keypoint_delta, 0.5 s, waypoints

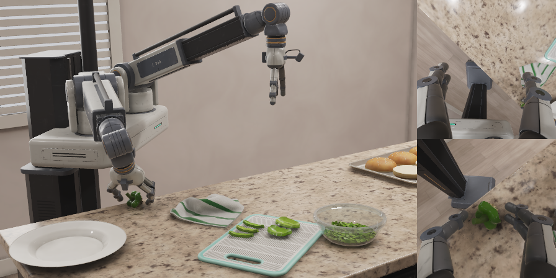R -228 563 1632, 6 80 60, 99 1 -10, 65, tips 0 -42 145, 12 40 147, -12 40 147. L 196 316 1823, 0 100 0, -24 0 -97, 126, tips 0 75 145, 12 -74 147, -12 -74 147. Camera 1503, -1 24 97, 100 3 0

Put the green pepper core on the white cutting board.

R500500500518500498482500502t500510500i500490500m500490500 L500500500500500500500500500
